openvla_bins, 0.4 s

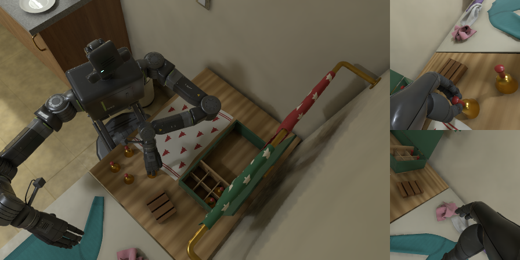R -447 336 904, -7 41 91, 90 42 -13, 96, tips 15 -12 123, 21 106 124, 4 106 125, -13 107 122, -28 104 102. L -209 187 1242, -6 46 89, -23 -87 43, 4, tips 16 -36 124, 24 -57 125, 6 -53 125, -10 -40 60, -21 -39 54. Base. Camera 2052, 7 -41 -91

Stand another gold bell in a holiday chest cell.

128 128 128 128 128 128 255 128 128 128 128 128 128 128 128 128 128 128 128 128 128 128 129 117 105 128 128 128 0 128 128 128 128 128 128 128 128 128 127 127 126 128 127 126 128 128 128
